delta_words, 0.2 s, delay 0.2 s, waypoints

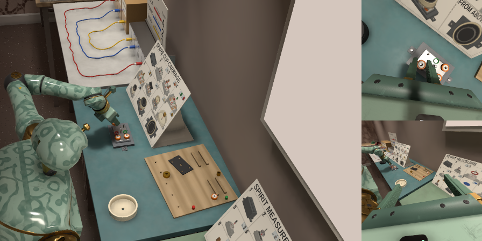R -55 1021 658, 40 22 89, 91 -24 -35, 110. L -176 1283 1471, 36 87 35, 69 1 -72, 22. Base. Camera 1347, 5 65 76, 100 -8 0

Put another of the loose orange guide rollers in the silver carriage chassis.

R right 0 L right 1 down 12 tipaway 0 close 22 B500500500
